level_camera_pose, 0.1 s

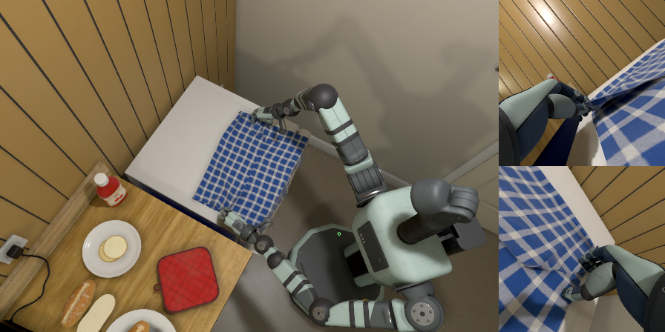R 115 1400 785, -3 100 1, -93 -3 35, 53, tips 13 6 105, 17 72 105, 3 72 105, -10 72 102. L -29 1387 396, -49 69 53, 64 70 -31, 0, tips 12 -40 104, 21 -44 106, 4 -37 104, -10 -36 101. Camera 1417, 4 92 39, 100 -5 0
R529850446497600501407497535053t500500500i500500500m500500500r500500500 L493847349451569553564570469000t500500500i500500500m500500500r500500500

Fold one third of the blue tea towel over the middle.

R529850446497600501407497535046t500504500i500495500m500495500r500495500 L493847349451569553564570469001t502483492i495516493m500503498
